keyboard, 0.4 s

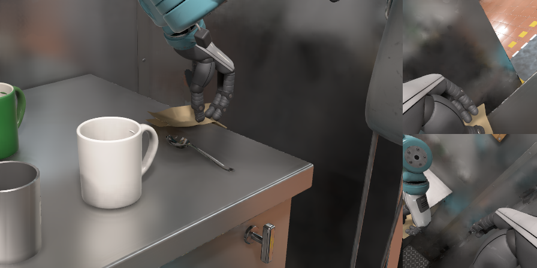R 170 184 1020, 0 100 0, -70 0 71, 96, tips 15 -12 123, 21 106 124, 4 106 125. L 20 388 979, -10 99 -10, -71 -14 -69, 17, tips 15 -31 124, 21 -63 125, 4 -62 125. Camera 400, 1 40 92, 100 -2 0

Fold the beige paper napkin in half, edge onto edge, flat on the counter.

L> a3 r5 s3 i12 l11 z7 thumb 0 4 0 index 0 -3 0 middle 0 -5 1
